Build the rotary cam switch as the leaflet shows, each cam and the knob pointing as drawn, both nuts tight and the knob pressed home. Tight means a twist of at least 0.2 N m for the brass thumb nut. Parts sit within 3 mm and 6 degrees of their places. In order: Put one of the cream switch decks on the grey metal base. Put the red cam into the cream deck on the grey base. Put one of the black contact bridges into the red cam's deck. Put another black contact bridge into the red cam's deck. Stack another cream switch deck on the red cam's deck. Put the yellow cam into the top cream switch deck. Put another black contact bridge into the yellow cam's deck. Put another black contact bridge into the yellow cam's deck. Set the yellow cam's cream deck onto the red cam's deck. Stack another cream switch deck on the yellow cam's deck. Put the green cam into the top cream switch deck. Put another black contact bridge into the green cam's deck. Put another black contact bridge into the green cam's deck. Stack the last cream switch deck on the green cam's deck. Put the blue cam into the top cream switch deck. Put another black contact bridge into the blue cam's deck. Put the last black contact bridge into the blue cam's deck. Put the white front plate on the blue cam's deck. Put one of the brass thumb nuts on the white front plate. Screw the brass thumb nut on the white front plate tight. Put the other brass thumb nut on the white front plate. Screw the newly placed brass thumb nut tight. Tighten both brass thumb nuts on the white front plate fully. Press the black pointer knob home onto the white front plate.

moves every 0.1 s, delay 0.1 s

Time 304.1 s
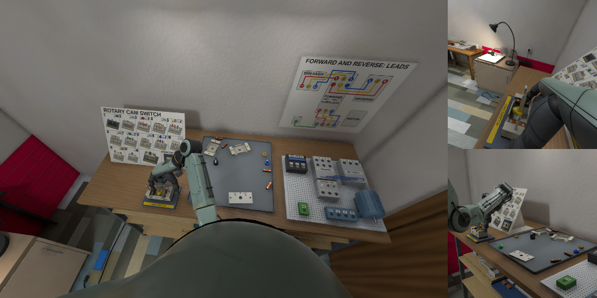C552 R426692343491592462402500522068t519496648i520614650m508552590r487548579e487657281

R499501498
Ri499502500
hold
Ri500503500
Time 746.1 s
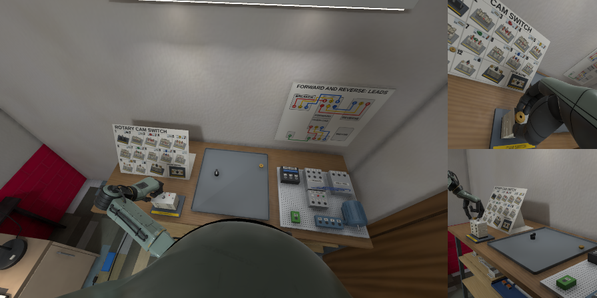C552 R409708343499600500555500584030t519532648i531581650m508581650r487549580e466657266

R501500500500485500500
R500500500500484500500
R500500500500484500500
R500500499501484501500
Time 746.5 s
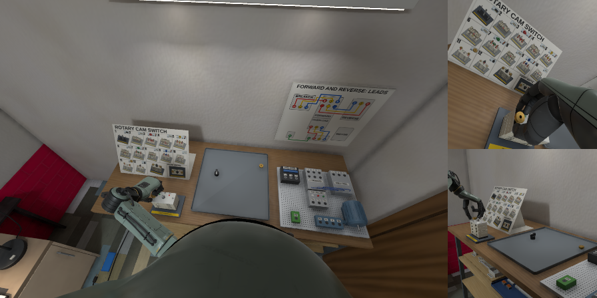C552 R409708343500600499530501595030t519532648i531581650m508581650r487549580e473660262

R501500499500483501500
R501499500500483500500
R500499501500483501500
R501500500500483501500
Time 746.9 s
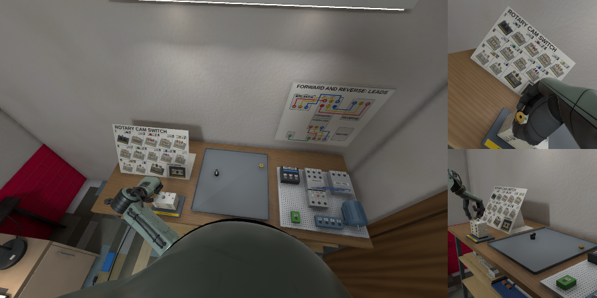C552 R409708343499600500508500600030t519532648i531581650m508581650r487549580e478661260

R501500500500483500500
R501500500500483500500
R500500500500483501500
R500500500500482501500
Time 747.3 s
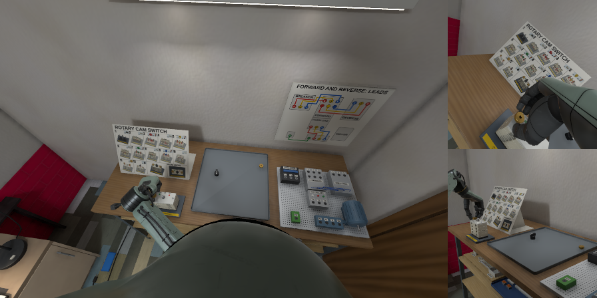C552 R409708343500600499481501598030t519532648i531581650m508581650r487549580e483662257

R501500500500482500500
R501500500500482500500
R500500500500482501500
R501500501500482501500
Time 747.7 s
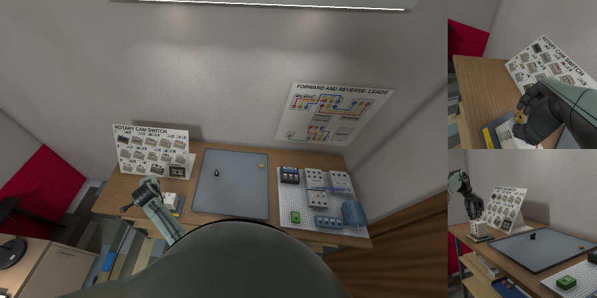C552 R409708343500600499454501589030t519532648i531581650m508581650r487549580e486663256

R501500501500482500500
R500499500500482500500
R500499500500482501500
R501500501500482501500
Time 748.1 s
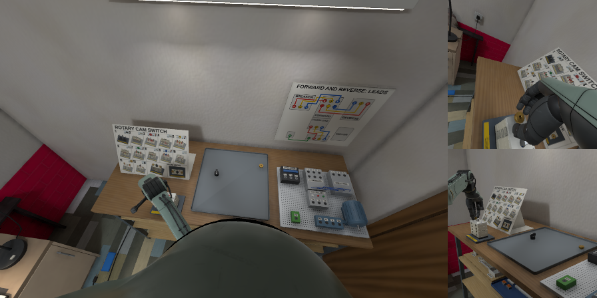C552 R409708343500600499431501573030t519532648i531581650m508581650r487549580e487663258

R501500501500482500500
R501500500499482500500
R501500500499482500500
R500500500500482500500
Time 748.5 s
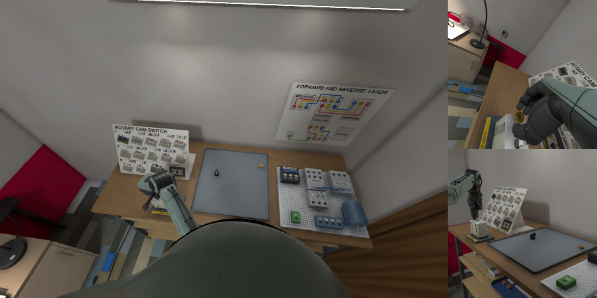C552 R409708343500600499414500551030t519532648i531581650m508581650r487549580e486662261

R500500500500482500500
R500500500499482500500
R500500501499482500500
R501500501500482500500
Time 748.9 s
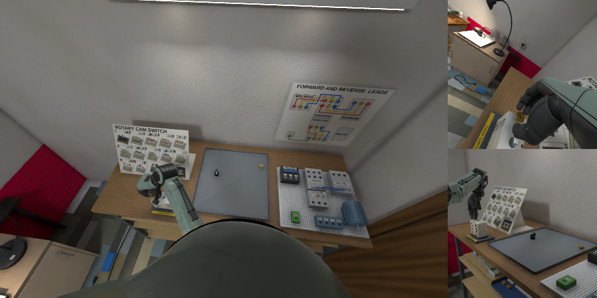C552 R409708343500600499403500525030t519532648i531581650m508581650r487549580e484661267

R501500501500482500500
R500500501499482500500
R500500500499482500500
R500500501500483500500
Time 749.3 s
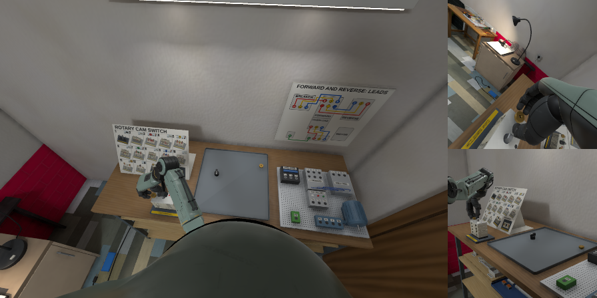C552 R409708344500600499400500496030t519532648i531581650m508581650r487549580e481658274

R500500501500483500500
R500499500499483500500
R500499500499483500500
R500500501500484499500
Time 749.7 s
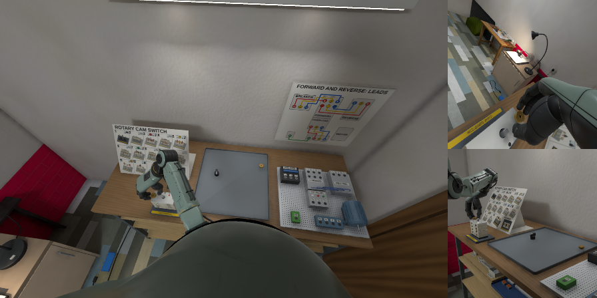C552 R409708343500600499405500470030t519532648i531581650m508581650r487549580e478655282

R500500501500484499500
R500500500500484500500
R500500500500484500500
R500500500500484500500
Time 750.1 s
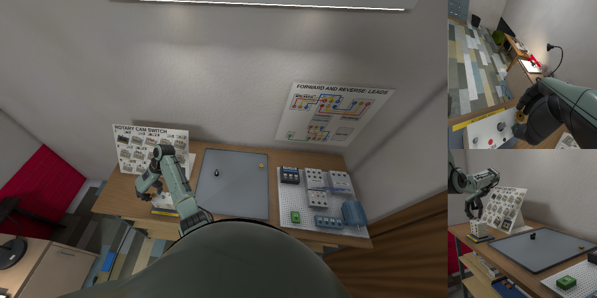C552 R409708344501600499415500447030t519532648i531581650m508581650r487549580e474651289

R499500501500484500500
R499500500499485500500
R500500500499485499500
R500500500500485499500
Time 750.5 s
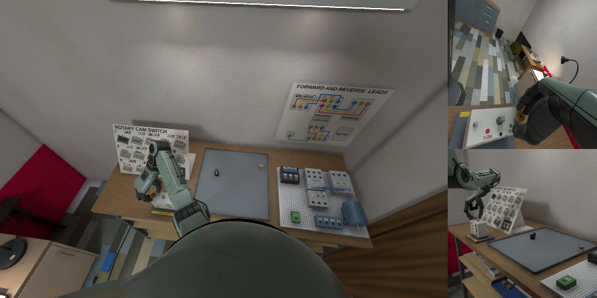C552 R409708343501600499431500428030t519532648i531581650m508581650r487549580e469646295

R499499500500486500500
R500500500500487500500
R500500500500487500500
R500500501500486500500
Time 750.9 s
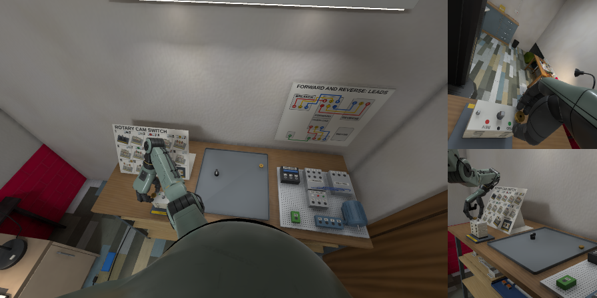C552 R409708343501600499449500414030t519532648i531581650m508581650r487549580e465641300

R500500500500487500500
R499500500500488500500
R500500500500488499500
R500499500500488500500
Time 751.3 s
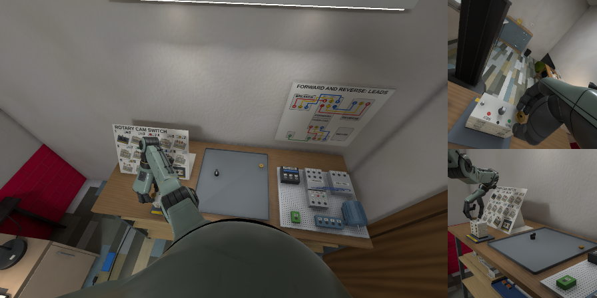C552 R409709343501600500469500405030t519532648i531581650m508581650r487549580e459635304

R500500500500491500500
R500500500
hold
R500499500500500500500
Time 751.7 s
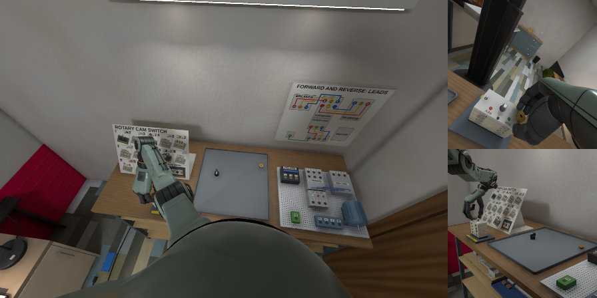C552 R409709343501600500479500402030t519532648i531581650m508581650r487549580e457633305

hold
R500500500t500502501i500497500m500497500
Rt500505501i500493500m500493500
Rt500509500m500495500
Rt500505500i500495500m500499500
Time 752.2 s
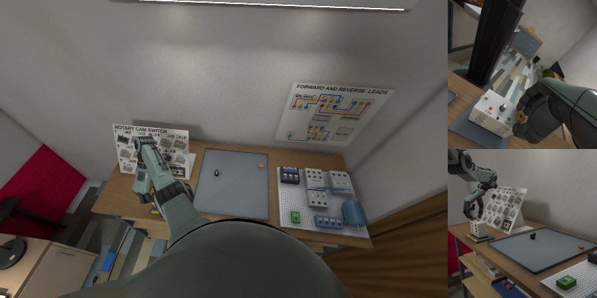C552 R409708343501600500479500402026t519533649i531578650m508578650r487549580e457633305

Rt500505500i500501500m500501500
Rt500503499i499498499m500497499
Rt501508497i499495498m500493498r500500497
Rt501513496i499491498m499490497
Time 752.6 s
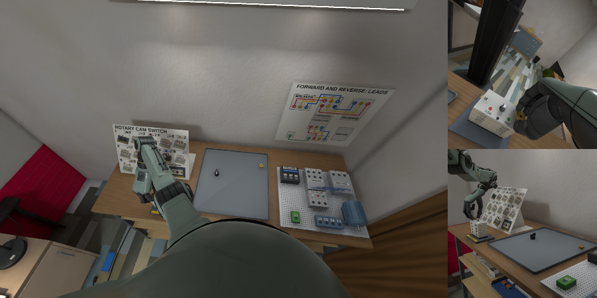C552 R409708343501600500479500402019t519539649i531576650m508578650r487549580e457633305

R500500500500502500500t501513496i499491498r500500496
R501499500500507500500r500500497
R501499500500510500500t501513496r500500497
R501500500500511500500r500500497
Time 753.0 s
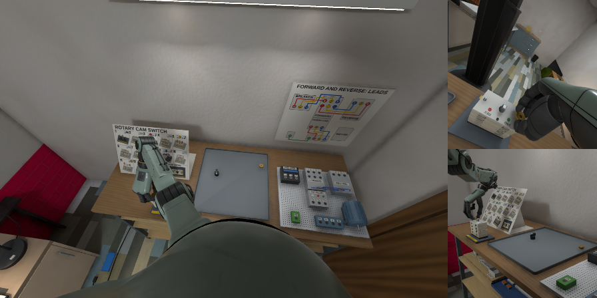C552 R409708343502600499475500403016t519540648i531574650m507575650r487549575e458635305

R500500500501512500500r500501497
R500500500501513500500
R500499500500513500500t503513496r500501497
R500500500500513500500
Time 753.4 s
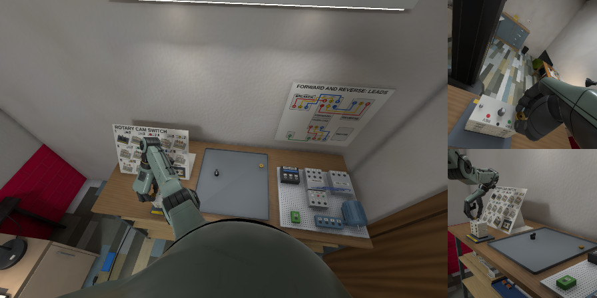C552 R409708343502600500457501410015t518540648i531574650m507574650r487550572e462639301

R500500500500513501500r500501497
R501500500500513501500
R501500500500513500500
R500500500500514500500m500494497r500501499
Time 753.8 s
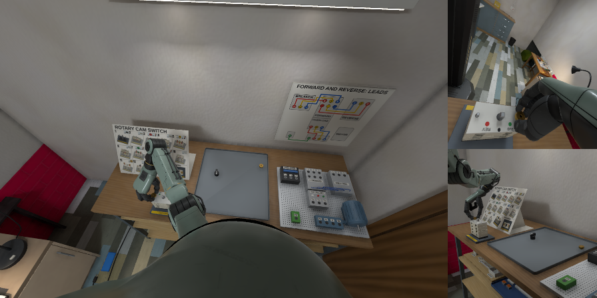C552 R409709343501600499440500420015t519540648i531574650m507574650r487551569e467644297

R500500500500514500500
R501499500500514500500
R501500500501515500500
R500500500501515500500
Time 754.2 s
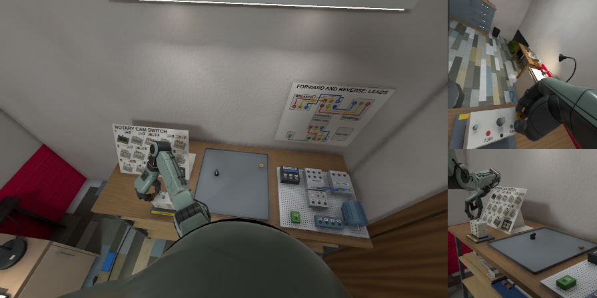C552 R409708343501600499422500437015t519540648i531574650m507574649r486552568e472649291

R500499500500515500500
R500500500500516500500
R500500500500516500500
R500499500501516501500
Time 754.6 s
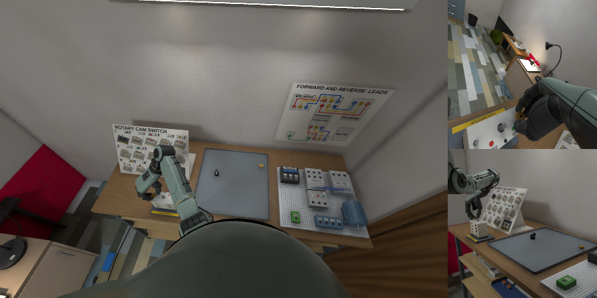C552 R409709343501600498411500455015t519540648i531574650m507574649r486552568e475652287

R500500500501516500500
R500500500500516500500
R500500500500516500500i498492497m500495498
R500500499501516500500
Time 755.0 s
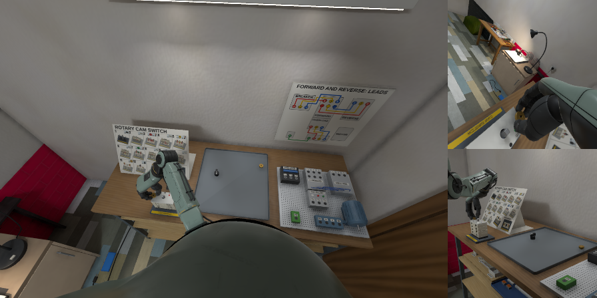C552 R409709344501600498402500481015t519540648i531574650m507574649r486552568e479657278

R500499499501516500500
R500499500500517500500
R499500500500517500500
R500499500501517500500
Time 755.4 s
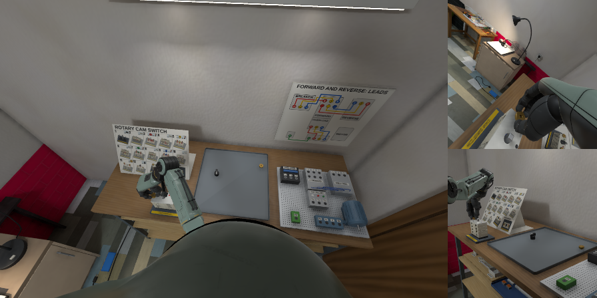C552 R409709343501600498400501503015t519540648i531574650m507574649r486552568e482659273

R500499500501517500500
R499500500500517500500
R499499500500517500500
R500499500501517500500
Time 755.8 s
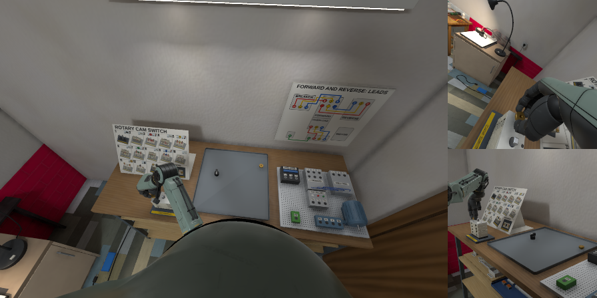C552 R409709344500600498404501530015t519539648i531574649m507574649r486552568e484661266

R500499500501517500500
R499499500500517500500
R499499500500517500500
R499500500501517500500
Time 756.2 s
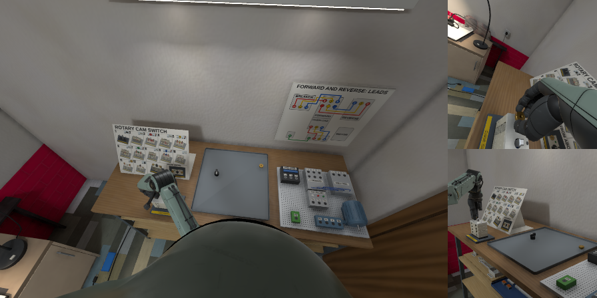C552 R409709344500600498416501554015t519539648i531574649m507574649r486552568e486662261

R499500500501517500500
R499499500500517500500
R499499500500517500500
R499499500500517500500
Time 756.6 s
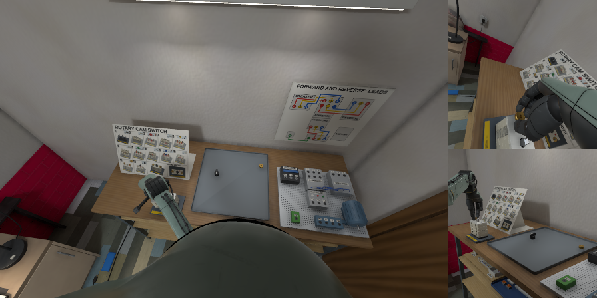C552 R409709344499600498433501574015t519539648i531574649m507574649r486552568e487663258

R499499500500517500500
R499499500501517500500
R499500501501517499500
R499500501500517499500
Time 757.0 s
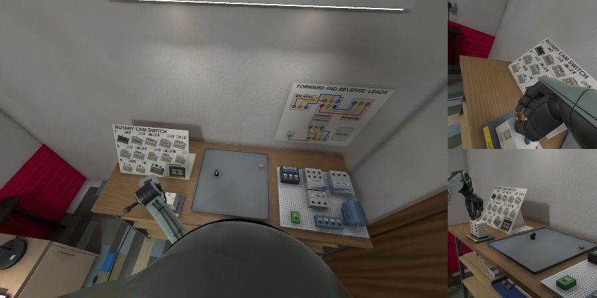C552 R409709343499600499458500591015t519539648i531573649m507573649r486552568e486663256

R499499501500517500500
R499499501500517500500m501496499
R499499501500517499500
R499499501500517499500
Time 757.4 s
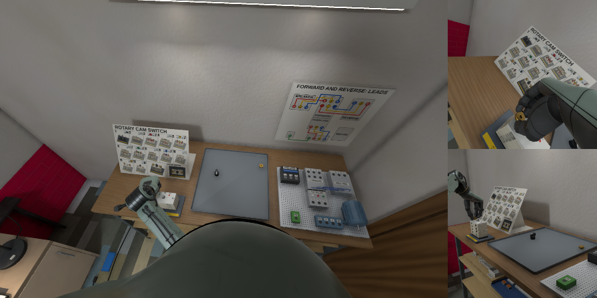C552 R409709343498600500479500598015t518539648i531573649m508573649r486552568e483663257

R499500501500516500500
R499499501500516500500
R499499501499516499500
R499500501499516499500
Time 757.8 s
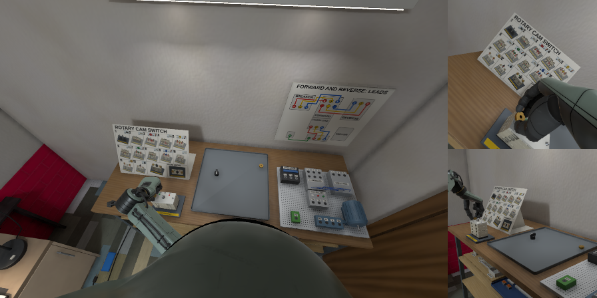C552 R409709343498600500508500600016t518539648i531573649m508574650r486552568e478661260

R499500501500516499500
R499499500500516499500
R499499501499516500500
R499500501499515500500t505515496
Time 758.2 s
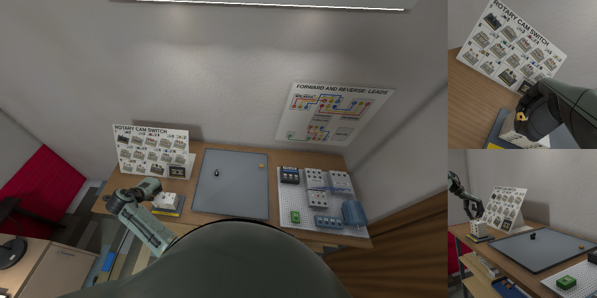C552 R409708343499600501529500596016t518539648i531573649m508574650r486552568e473660262

R499499501500515499500
R499499501500515499500
R499500501499515500500
R499500501499514500500
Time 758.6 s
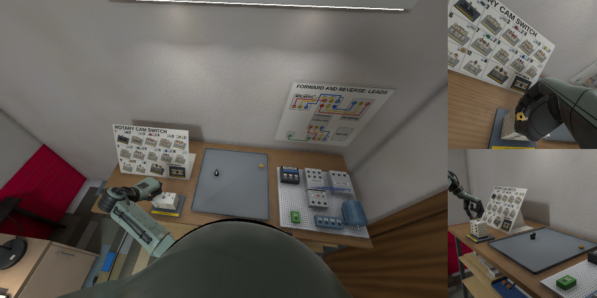C552 R409708343499600501551500586016t518539648i531573649m508574650r486552568e467658265

R499500501499514499500
R499499501499514499500
R499500501500513500500
R499500501500513500500
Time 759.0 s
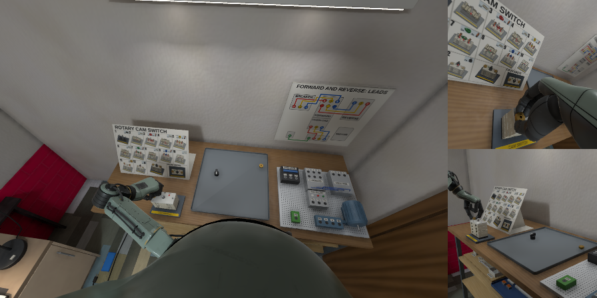C552 R409708343499600501570500571016t518539648i531573649m508574650r486552568e461654269

R499499501499513500500
R499500502499513500500
R499500502499512499500t506514496
R499499501499512500500
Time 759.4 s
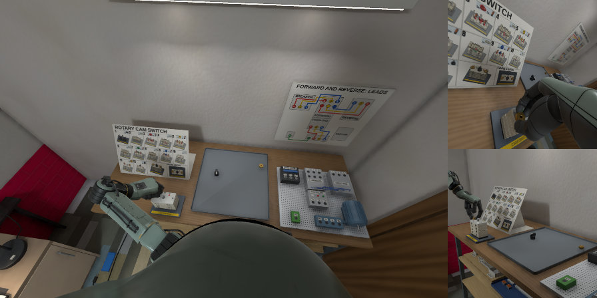C552 R409709343499600501581500558015t518539648i531573649m508575650r486552568e457652272

R499499501499512500500
R499500502499511500500
R499500502500508500500
R499499501500504500500
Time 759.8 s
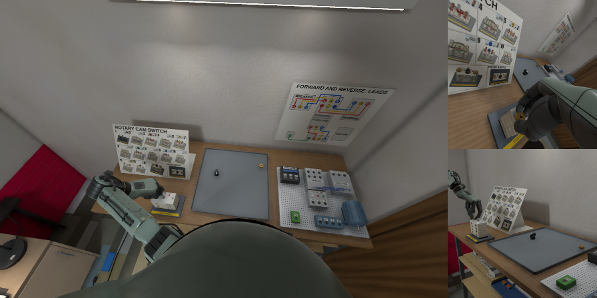C552 R409709343499600501590500543016t519540648i531573649m508575650r486552568e452648276

hold
hold
Rt503507498i499496499m500497499
Rt500501500i500501500m500499500
Rt500499500m500501500
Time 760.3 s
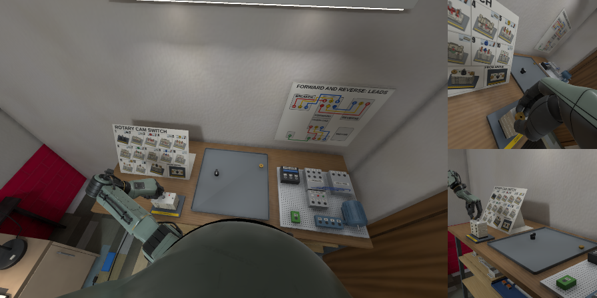C552 R409708343499600502592500539016t519539648i531574650m508575650r486552568e452648277

Ri500501500
Rt500499500i500501500m500501500
Ri500501500m500501500
Rt501495500i500505500m500504499r500500501
Rt501494500m500505499r500498505
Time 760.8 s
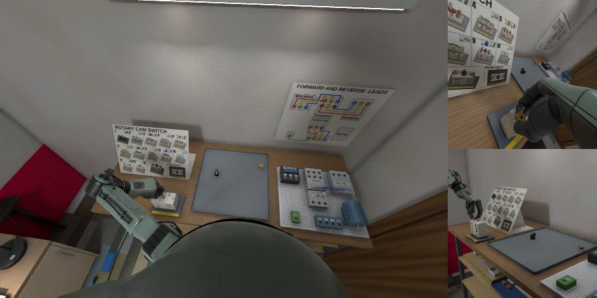C552 R409708343499600502592500539020t519537649i531576650m508578651r486552568e452647277

Rr500499506
Rm500501500r500499506
R501500500499497500500m500499500r500499506
R501500500499492500500r500499505
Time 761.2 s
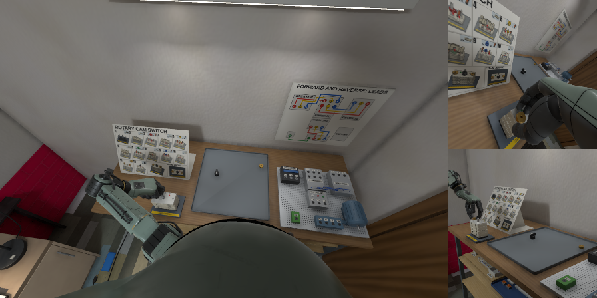C552 R409708343499600501592500539030t520532648i531580650m508582650r487550573e452647277

R501500499500489500500r500499504
R501500498500488500500
R501500499500488500500
R501500500500487500500
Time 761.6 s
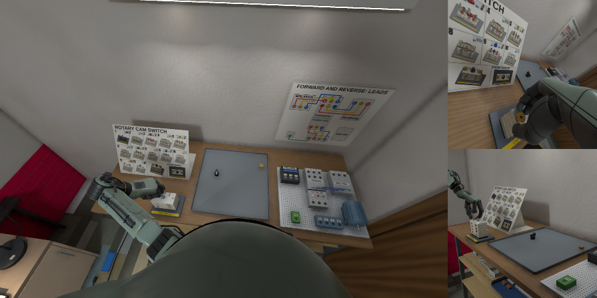C552 R409708343499600500584501555030t520532648i531580650m508581650r487549579e456651273

R500500500501487500500r500500501
R501500500501487500500
R501500500500486500500
R501500500500485500500
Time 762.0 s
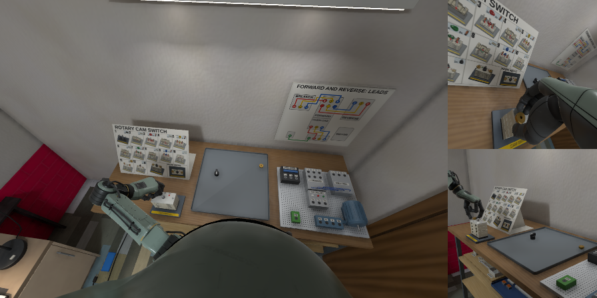C552 R409708343499600501571500571030t520532648i531580650m508581650r487549580e461654269

R500500500500485500500
R500500499500485500500
R501500499500485501500
R501500499500485501500
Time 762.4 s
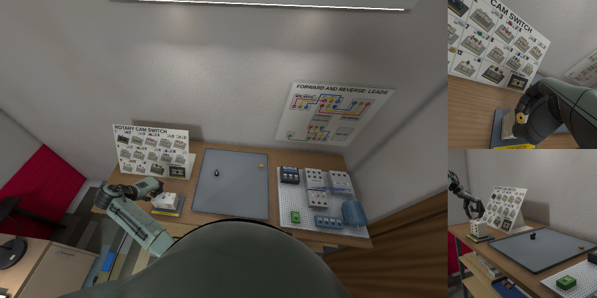C552 R409708343499600500552500585030t520532648i531580650m508581650r487549580e467657265

R501500500500485500500
R500499500501484500500
R500500500501484500500
R501500500500484500500
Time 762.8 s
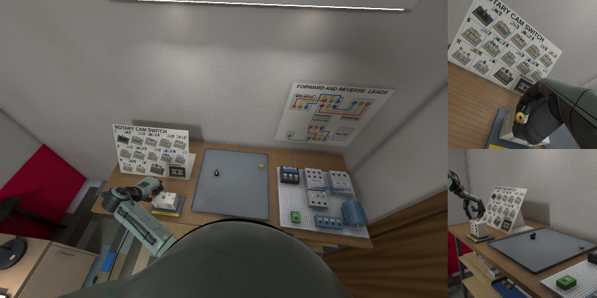C552 R409708343499600500533500594030t520532648i531580650m508581650r487549580e472659263

R501500500500483501500
R501500500500483501500
R500500499500483501500
R500500499500483500500
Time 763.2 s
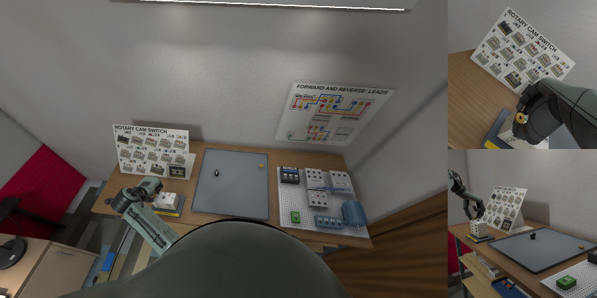C552 R409708344499600500508500600030t520532648i531580650m508581650r487549580e478661260

R501499500500483500500
R501500500500483501500
R501500500500482501500
R501499500500482500500
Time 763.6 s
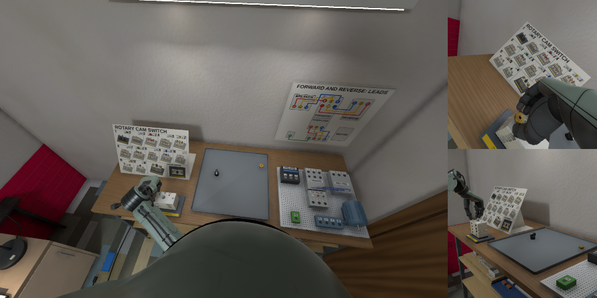C552 R409708343499600499477501597030t520532648i531580650m508581650r487549580e484663257

R501500500500483500500
R501500501500483501500
R500500501500482501500
R500500500500482500500
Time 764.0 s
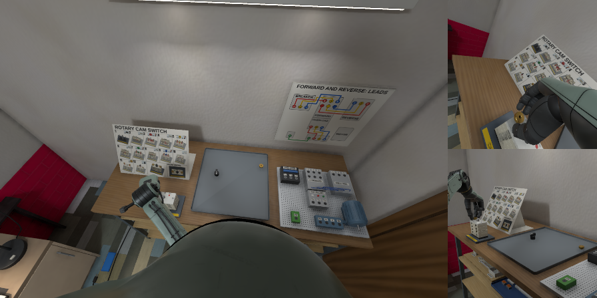C552 R409708344499600499455501589030t520532648i531580650m508581650r487549580e486663256

R501500500500482500500
R501500500500481501500
R500500501500482500500
R500500501500482500500
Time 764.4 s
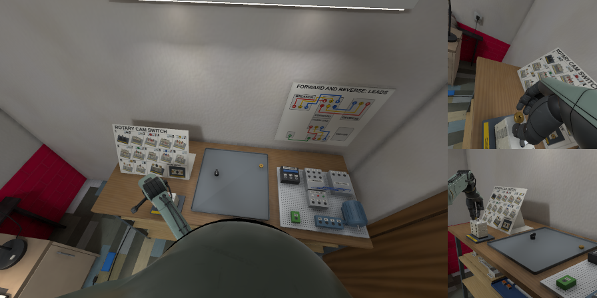C552 R409708344499600499431500573030t520532648i531580650m508581650r487549580e487663258

R500500501499482500500
R501500500499482500500
R501499500500482500500
R500500500500481500500
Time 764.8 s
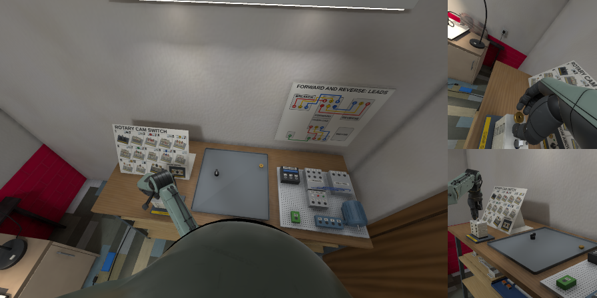C552 R409708344500600499414501551030t520532648i531580650m508581650r487549580e486662261

R500500501499482500500
R501500501499482500500
R501500501500482500500
R500500500500482500500
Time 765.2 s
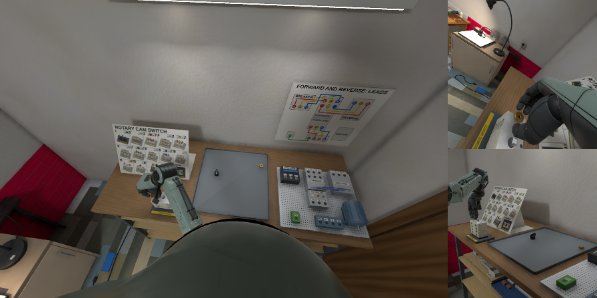C552 R409708344500600499402501520030t520532648i531580650m508581650r487549580e483660269

R500500500499482500500
R500499501499483500500
R500500501499483500500
R500500500500482500500
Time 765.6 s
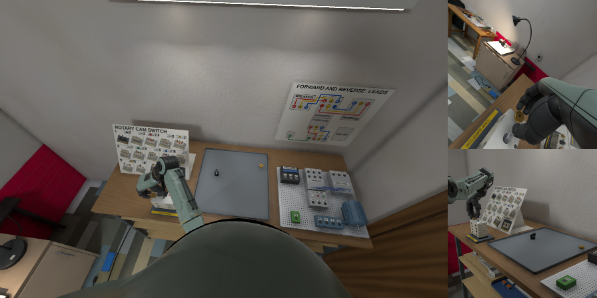C552 R409708344501600499400501497030t520532648i531580650m508581650r487549580e481658275

R500500500500483500500
R500500500499483500500
R500500501499483500500
R500500501500483500500
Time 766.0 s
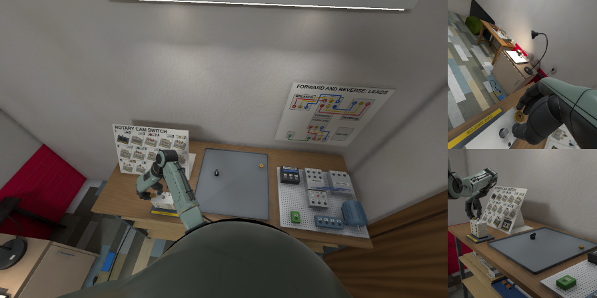C552 R409708344501600499405500470030t520532648i531580650m508581650r487549580e478655282

R500500500500484500500
R500500500500484500500
R500499501500484500500
R500499501500484499500
